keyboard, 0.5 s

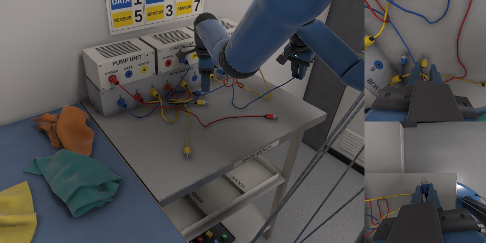R 431 508 1000, 26 93 27, 71 0 -71, 18. L 93 549 969, 5 100 0, 1 0 -100, 26. Base. Camera 629, 1 59 81, 100 -2 0

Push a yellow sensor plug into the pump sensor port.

R> x18 L> d9 f27 q1 l3
